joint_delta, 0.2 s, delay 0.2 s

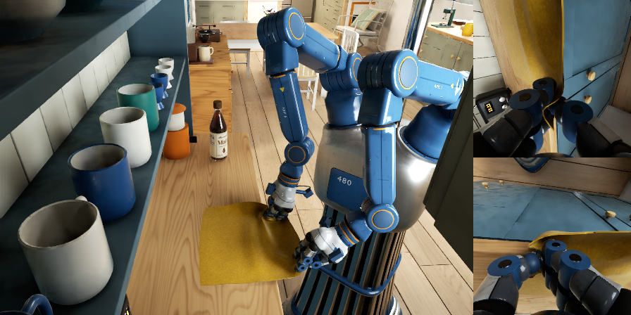R joints -1 54 3 124 -107 33 59, 418 -137 932, 22 -14 -96, 66 75 4, 0, tips 0 -18 113, 17 -4 113, -17 -3 114. L joints -31 74 -39 113 138 56 -159, 517 22 937, 53 -52 -67, -47 47 -74, 0, tips 0 2 115, 22 -3 117, -19 -6 119. Torso joints 330. Camera 1069 286 1588, -64 -57 -51, -66 75 1

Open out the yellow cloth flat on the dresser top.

R545504535533431531688500t500509495i498493495m502492494 Lt500485488i493513492m504516490
